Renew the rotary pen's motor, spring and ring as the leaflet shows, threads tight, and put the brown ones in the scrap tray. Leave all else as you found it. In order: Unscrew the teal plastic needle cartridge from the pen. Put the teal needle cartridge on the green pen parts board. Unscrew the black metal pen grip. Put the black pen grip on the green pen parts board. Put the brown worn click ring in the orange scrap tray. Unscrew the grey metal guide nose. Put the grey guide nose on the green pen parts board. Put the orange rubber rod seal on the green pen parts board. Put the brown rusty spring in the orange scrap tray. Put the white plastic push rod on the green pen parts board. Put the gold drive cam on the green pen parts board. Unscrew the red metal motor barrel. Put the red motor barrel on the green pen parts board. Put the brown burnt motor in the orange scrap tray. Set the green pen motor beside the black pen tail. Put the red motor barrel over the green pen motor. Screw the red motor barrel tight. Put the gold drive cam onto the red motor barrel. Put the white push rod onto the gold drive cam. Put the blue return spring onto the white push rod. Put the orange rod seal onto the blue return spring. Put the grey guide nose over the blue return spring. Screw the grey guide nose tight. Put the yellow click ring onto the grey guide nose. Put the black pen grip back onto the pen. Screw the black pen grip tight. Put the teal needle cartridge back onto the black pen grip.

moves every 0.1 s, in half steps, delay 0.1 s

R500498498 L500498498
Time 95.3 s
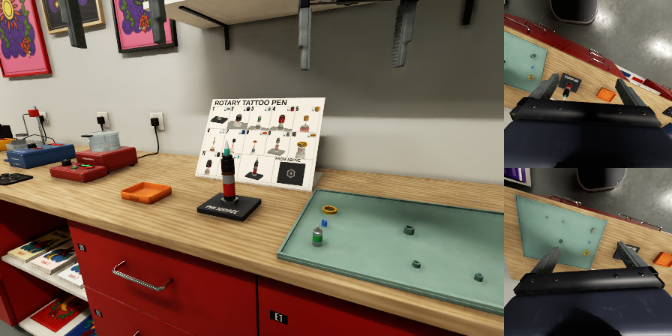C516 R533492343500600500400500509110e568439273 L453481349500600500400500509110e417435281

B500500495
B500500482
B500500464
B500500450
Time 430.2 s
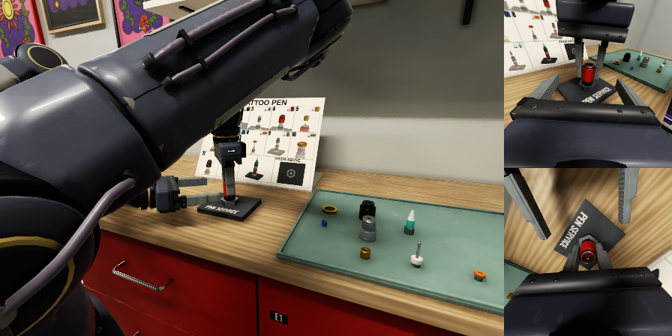C516 R483559401499600500474500597030e513477332 L474555398592510539539500408110e383484399

hold
R499500498499522498500
R499500498499542498500
R499498498500548500500e494496502
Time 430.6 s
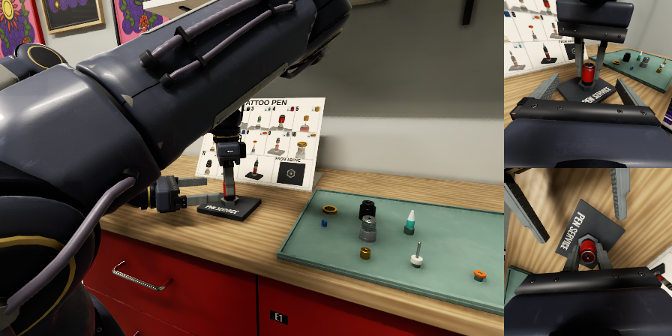C516 R483559401500600500490500599030e512476332 L474555397592510539539500408110e383484399

R499498498500544500500
R499498498500528500500
hold
hold
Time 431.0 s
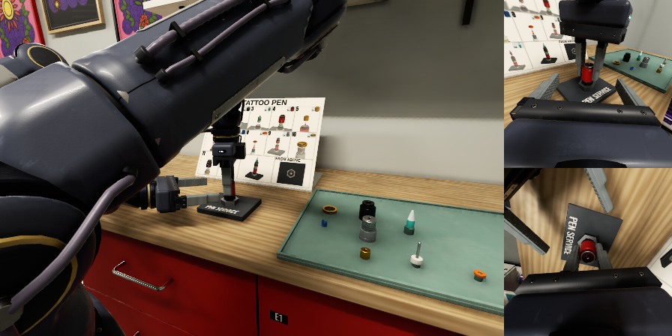C516 R483559401500600500509500600029e512475332 L474555397592510539539500408110e383484398

R499498498500524500500
R500498496500542500500
R498498496500550500500e496496502
R498498496500546500500
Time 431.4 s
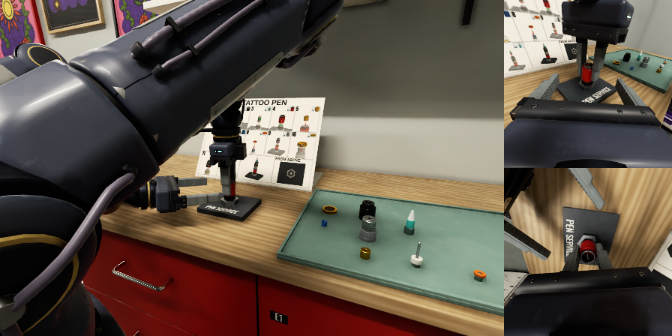C516 R483559401500600500532500595030e511474332 L474555398592510539539500408110e383484398

R499498498500528500500
R498498496500510500500
hold
hold
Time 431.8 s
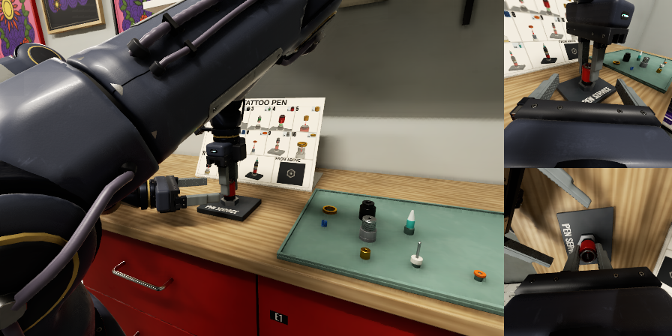C516 R484559401500600500544500590029e510473332 L474555398592510539539500408110e383484399

R497498497498520501500
R497500497498540501500
R497500497500550500500
R498500496500548500500
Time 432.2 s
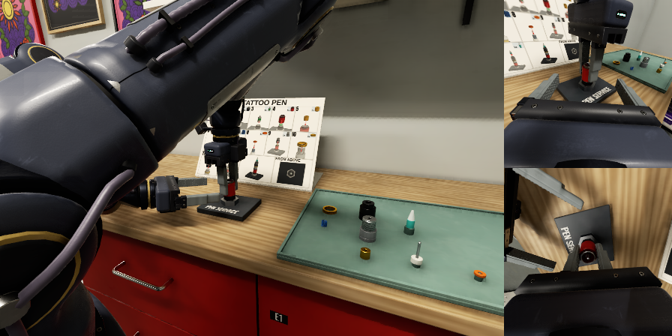C516 R483559401500600500562500579030e509472332 L474555398592510539539500408110e383484399

R498498496500532500500
hold
hold
R498498496498502501515
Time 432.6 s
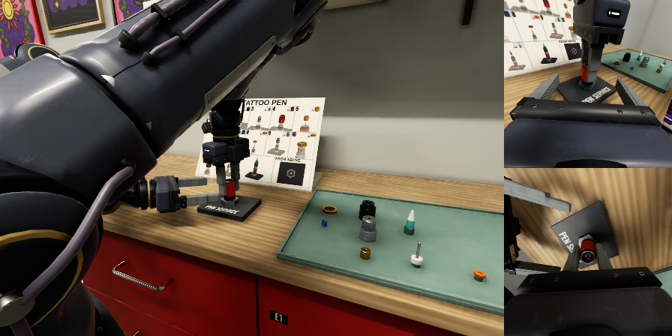C516 R483559401500600501572500570029e508470332 L474555398592510539539500408110e383484399

R498498496498502501512
Re505508502
hold
hold
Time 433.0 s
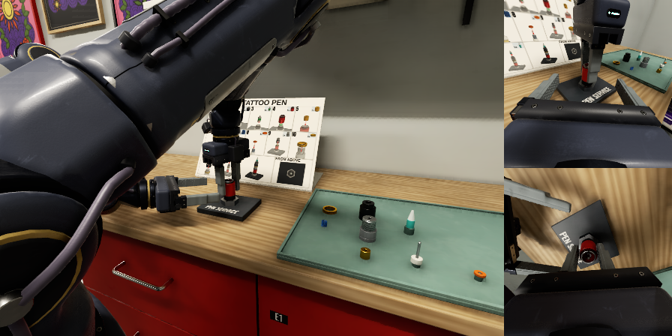C516 R483559401500600500572500569045e509471332 L474555397592510539539500408110e383484399

hold
hold
hold
R499490498
R500478500
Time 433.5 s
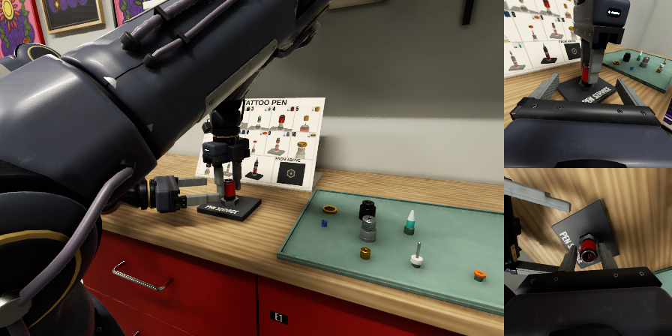C516 R483558401500600500572501569041e508471332 L474555397592510539539500408110e383484399

R498466501
R499460498500496500500
R509454490500484500500
R521452483500470500500
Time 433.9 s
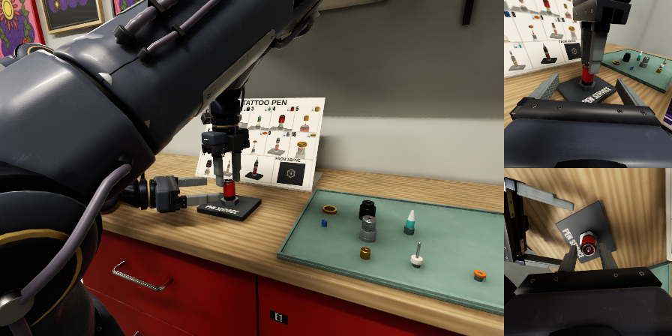C516 R484550401500600500569500573041e508467330 L474555398592510539539500408110e383484399

R531466472500464500500e523492467
R540478461500462500500
R545486457500462500500
R545488457500462500500
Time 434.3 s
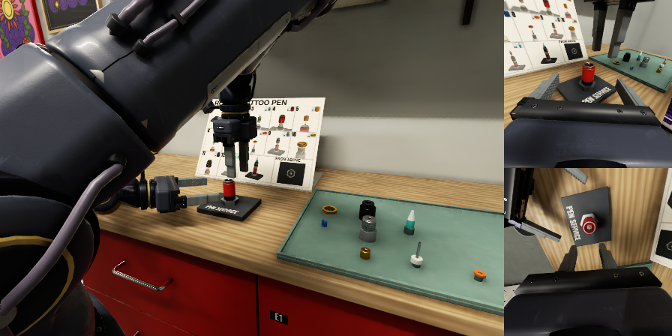C516 R492545393500600500546500589041e513465321 L474555397592510539539500408110e383484399

R547492456500462500500
R546496455500462500500e526498454
R547498452500462500500
R546498455500462500503
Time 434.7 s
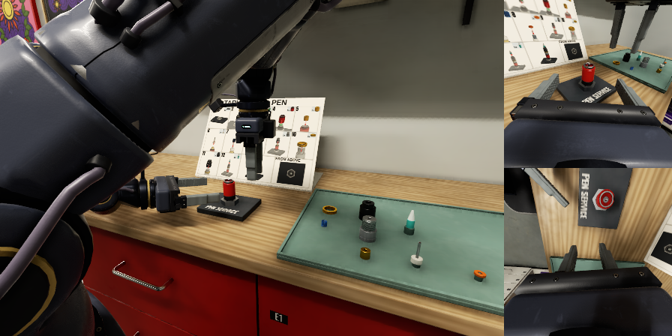C516 R503544384500600500519500598041e518463310 L474555397592510539539500408110e383484399

R546500455500462500500
R545502457499464498496
R547504456499462498500e518506460
R546504459500462500492
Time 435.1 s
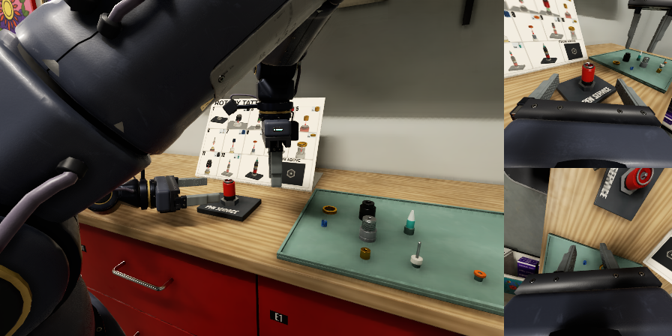C516 R513544375500600500491500600044e521462300 L474555397592510539539500408110e383484399

R549506457500462500500
R549506458500462500500
R545506457500462500500
R546508455498462501497
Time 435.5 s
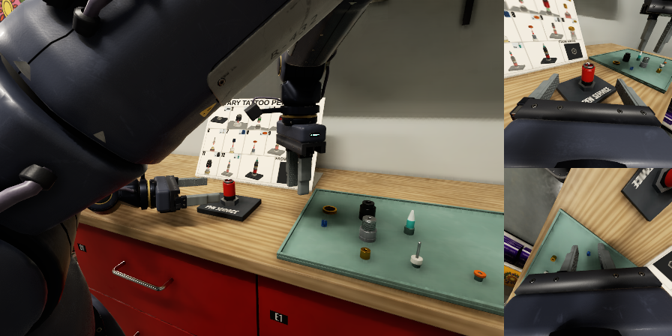C516 R523546366500600501464499593037e524463291 L474555397592510539539500408110e383484399

R544510455499462498507e513512464
R543512458499462498500
R545514457500462500500
R543516458500462500496
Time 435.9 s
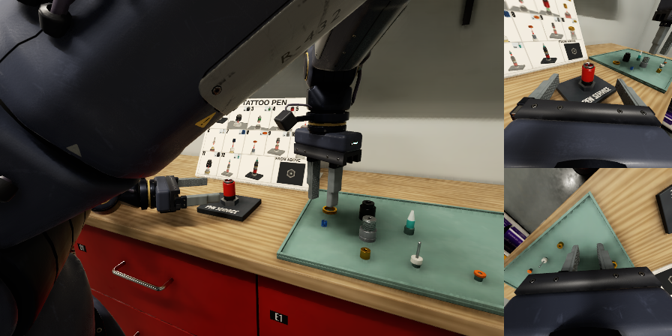C516 R533549357500600500439500579034e526465283 L474555397592510539539500408110e383484399

R539518460500462500500
R538522462500462500500
R539528464499464498506e515526474
R537536465499462498500
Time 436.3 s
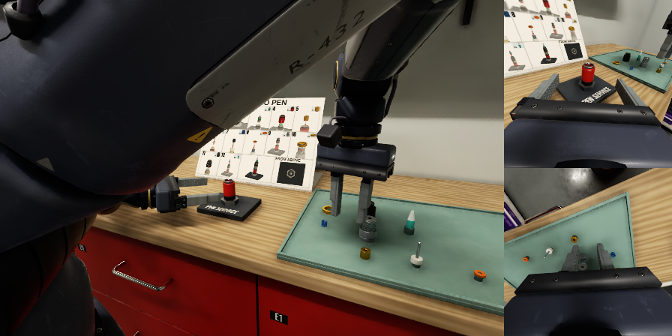C516 R542554349500600500419500559030e528468277 L474555397592510539539500408110e383484399

R526540474500462500500
R515542483500462500500
R504536494500464500500
R499530498500466500500
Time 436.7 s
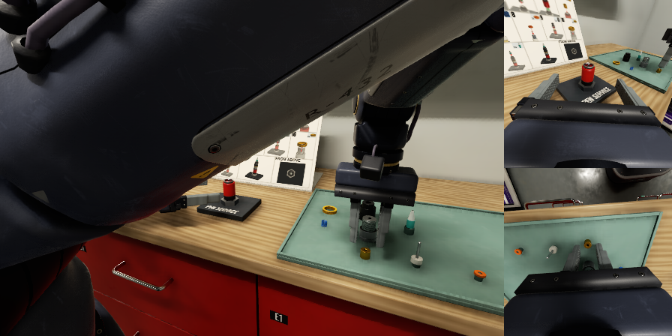C516 R547563345499600500406499534030e532474274 L474555397592510539539500408110e383484398

R497522499501478497500
R497516499
R497508499
hold
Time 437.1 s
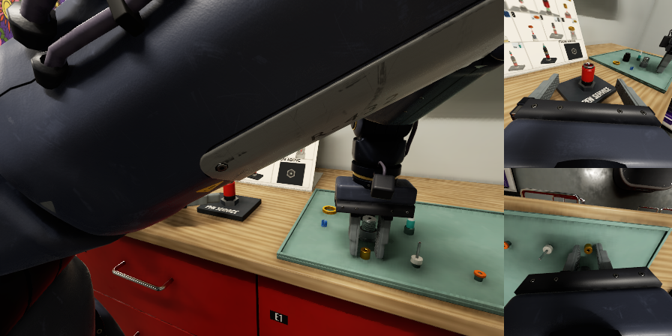C516 R547567345500600500403500525030e533476275 L474555397592510539539500408110e383484398

hold
R497498499
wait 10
R496498500500500500497
R496498502
hold
hold
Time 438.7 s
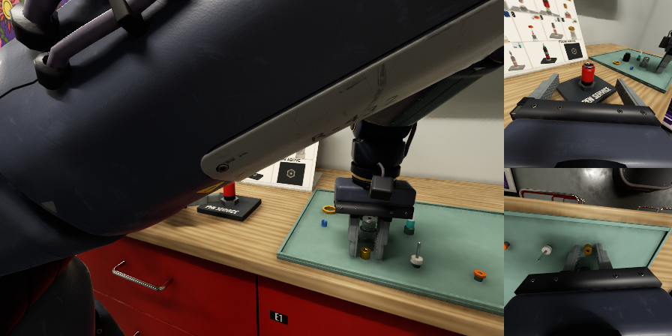C516 R546567346500600500403500525028e533477275 L474555397592510539539500408110e383484398

R497498499500500500497
hold
R497498499500500500497
hold
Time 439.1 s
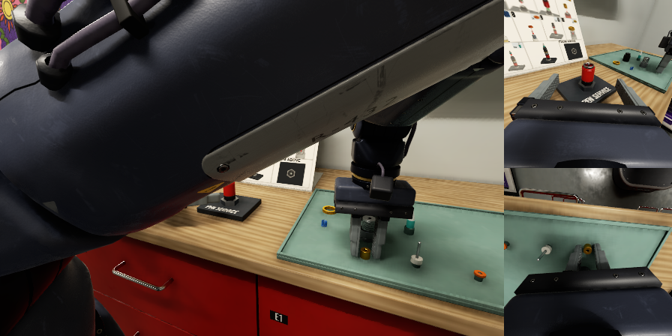C516 R546567346500600500403500525020e533477275 L474555397592510539539500408110e383484398

R497498499500500500497
hold
R497496499500500500497
hold
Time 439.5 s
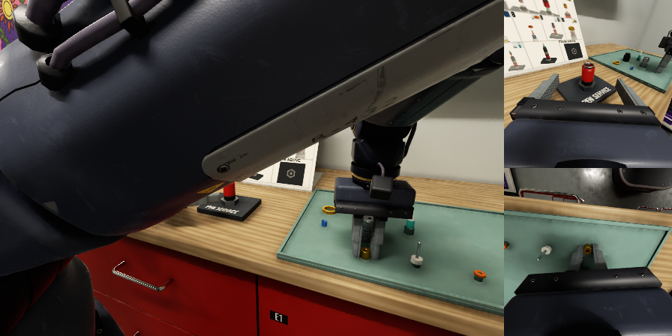C516 R546567346500600500403500525015e533477275 L474555397592510539539500408110e383484398

R499498498500500500497
hold
R497498499500500500497
hold
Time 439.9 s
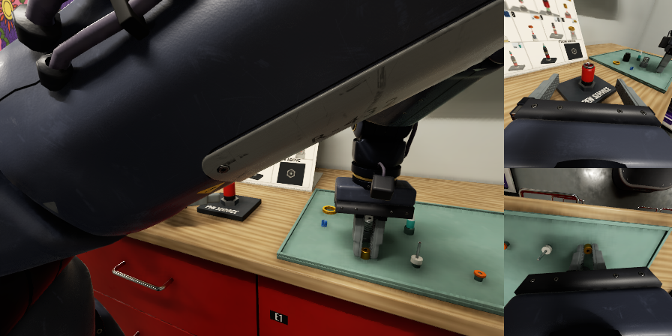C516 R547567346499600500403500525015e533477275 L474555397592510539539500408110e383484398

R497498499499500498497
hold
hold
R497488499e502502495
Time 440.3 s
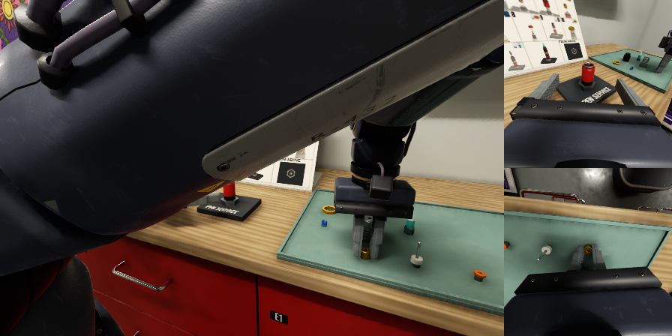C516 R546567346500600499403500525015e533477275 L474555397592510539539500408110e383484398

R497478499500496500500
R496470502500484500500
R492462506500470500500
R482454514500462500500
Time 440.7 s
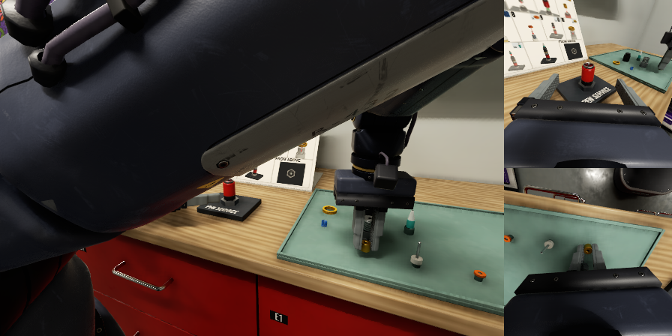C516 R546562346500600499401500513015e532475274 L474555397592510539539500408110e383484399

R473450522500460500500
R465454530500460500500
R460462534500462500500e501500519
R456466536500462500500
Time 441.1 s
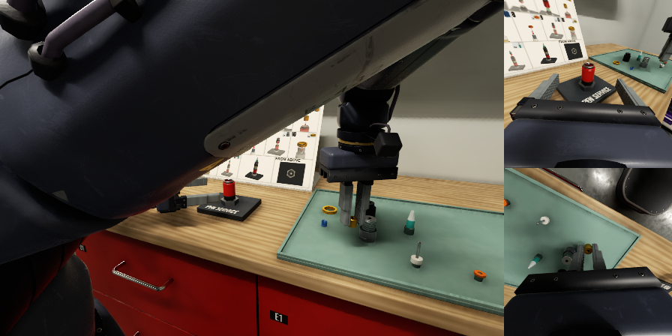C516 R539552352500600500401500484015e531473277 L474555397592510539539500408110e383484399

R456472536500462500500
R454474539500460500500
R454476539500460500500
R454478539501460502500
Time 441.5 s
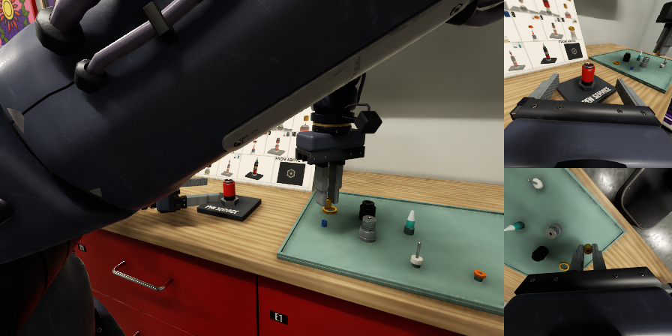C516 R530547361500600499410500456015e531473284 L474555397592510539539500408110e383484399

R453482537501462502500e505514537
R454486539502462499500
R454486539502462499500
R451486538500462500500
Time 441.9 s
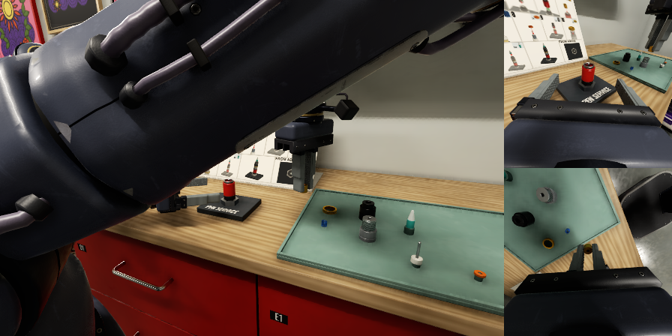C516 R521544369500600500426500433015e531475292 L474555397592510539539500408110e383484398

R449488539500462500500
R450488541500460500500e498518551
R452488540500462500500
R452490540500462500500
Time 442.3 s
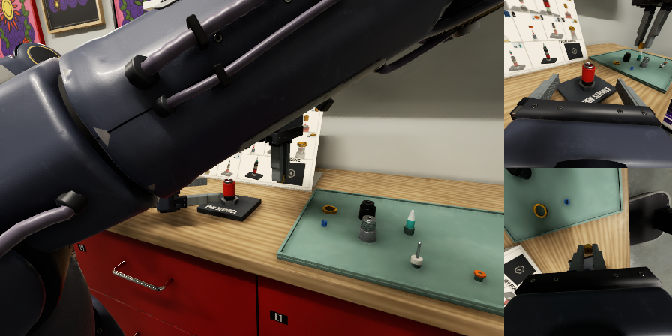C516 R510542378500600500448500414015e530477302 L474555397592510539539500408110e383484398

R449490539502462499500
R449492539502462499500
R450492541500460500500e487520556
R452496540500462500500
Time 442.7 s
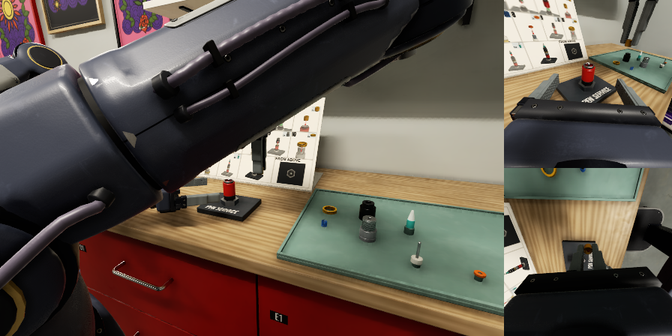C516 R500540386500600500475500403015e527480313 L474555397592510539539500408110e383484398

R451498542500462500500
R454498539502462499500
R451500538502460499500
R454504535500460500500e478522551
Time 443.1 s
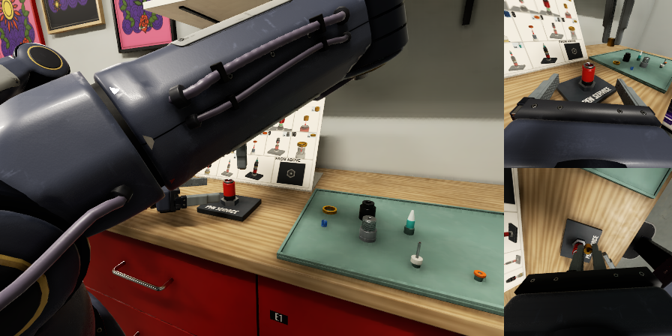C516 R490540395500600500504500400015e523483324 L474555397592510539539500408110e383484398

R461506532500462500500
R469508524500462500500
R477510516502462499500
R488512507503462501500
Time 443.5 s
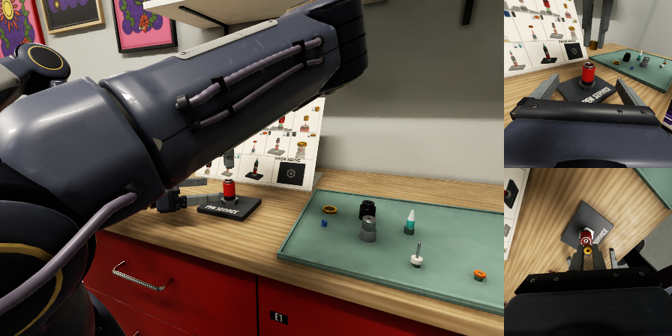C516 R483542401500600500532500405015e519486332 L474555398592510539539500408110e383484399

R496512502501464502500
R499506498500478500500
hold
hold
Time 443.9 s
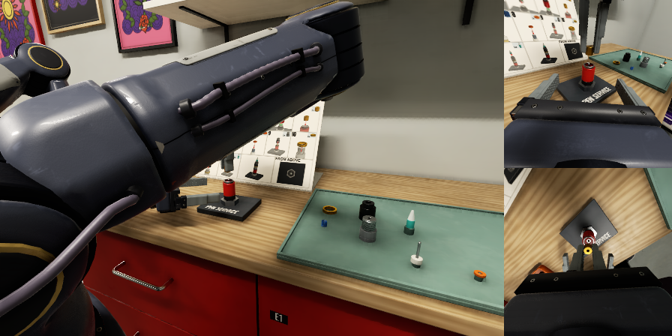C516 R483544401500600500548500412015e519487332 L474555397592510539539500408110e383484399

hold
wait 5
R501504497e503512503
R503508497
R503514497
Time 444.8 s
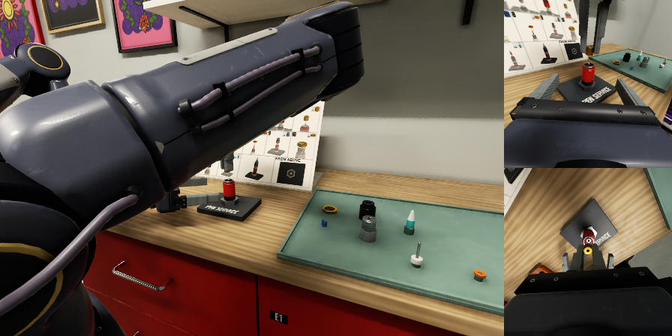C516 R483545401500600500548500412015e520489332 L474555397592510539539500408110e383484399

R501518497
R501516497
R502510499
R499504498
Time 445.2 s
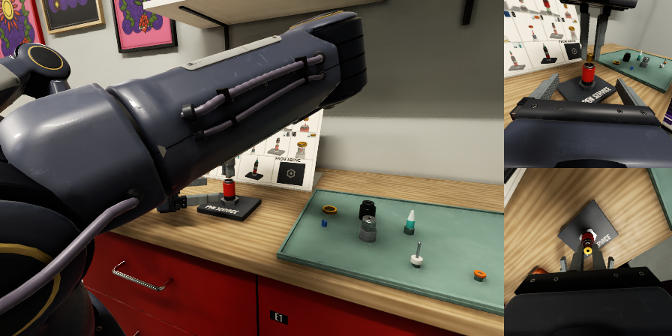C516 R483548401500600500548500412015e520490332 L474555397592510539539500408110e383484399

hold
hold
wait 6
R497500499
hold
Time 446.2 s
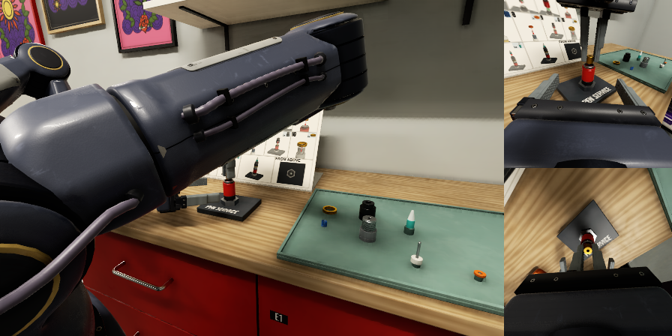C516 R483549401500600500548500412015e521490332 L474555397592510539539500408110e383484399

R497500499
R497500497
R499502498
R499504498
R499504498
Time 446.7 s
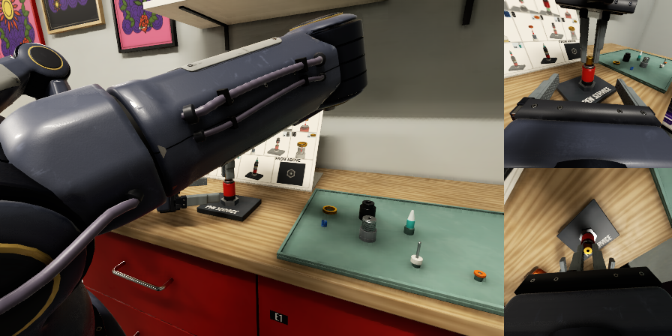C516 R483549401500600500548500412015e521491332 L474555397592510539539500408110e383484399

hold
hold
hold
R499500498
R499502498
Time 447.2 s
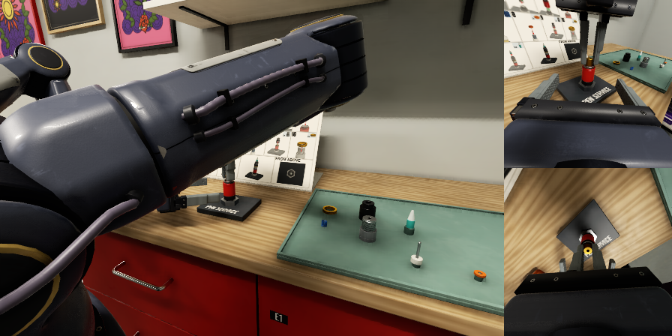C516 R483550401500600500548500412015e521491332 L474555397592510539539500408110e383484399

R499504498
R499504498
hold
hold
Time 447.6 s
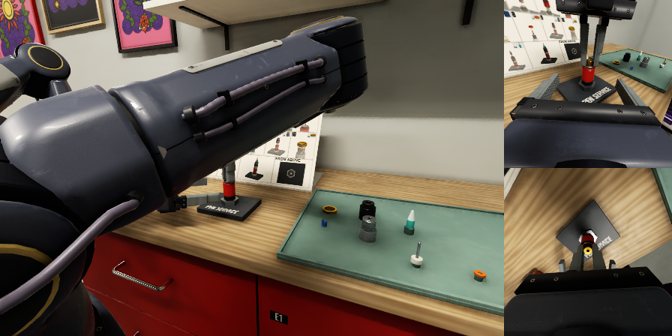C516 R483551401500600500548500412015e521491332 L474555397592510539539500408110e383484399

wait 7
R499500498500500500505
R499498498
hold
hold
hold
R497498499
R497498499500500500508
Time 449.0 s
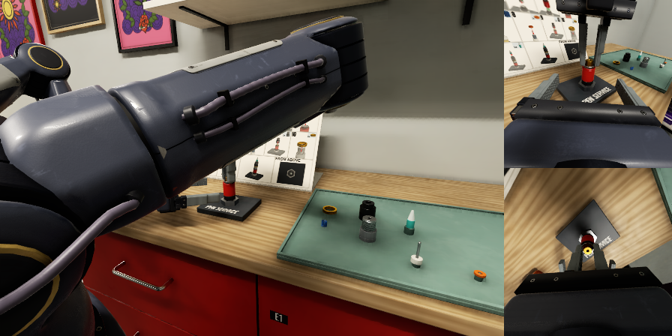C516 R483551401500600500548500412020e521491332 L474555397592510539539500408110e383484399

hold
hold
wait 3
R498486496
R500472496
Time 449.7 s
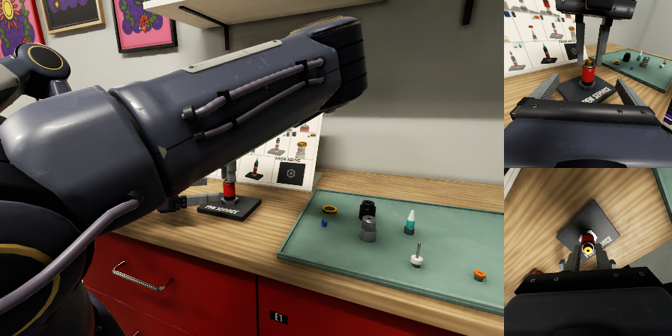C516 R483551401500600500548500412028e521491332 L474555397592510539539500408110e383484399

R509462490
R521460483e509486479
R542470465
R561480450
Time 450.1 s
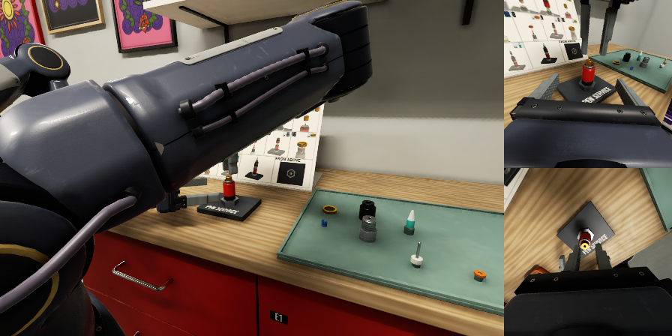C516 R486543399500600500548500412028e523487327 L473555398592510539539500408110e383484398

R571490442e541492433
R574498438
R572502439
R567502442e525500431
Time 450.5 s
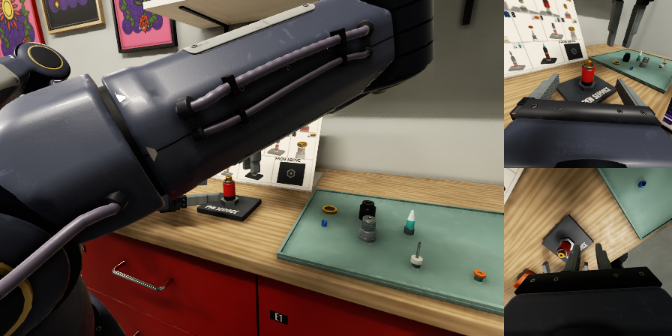C516 R502542386500600500548500412028e531485311 L474555397592510539539500408110e383484399

R568500445
R571500446500500500504
R571500446e517500438
R568502445
